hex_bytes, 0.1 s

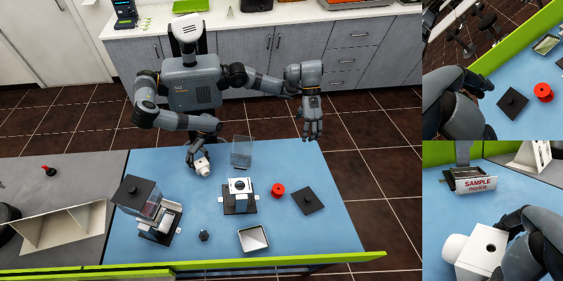R -117 931 588, 22 87 -44, -89 0 -46, 65, tips 16 9 124, 27 90 126, 6 91 124, -16 90 121. L 328 672 578, 0 100 0, -7 0 100, 96, tips 17 13 122, 29 -106 123, 6 -107 125, -18 -107 121. Base. Camera 1707, -5 78 62, 100 7 0

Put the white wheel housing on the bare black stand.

8288037C58008008007B380480C7FE800800800800800800800800800800800800800800800000800800800800800800800800800800800800800800800
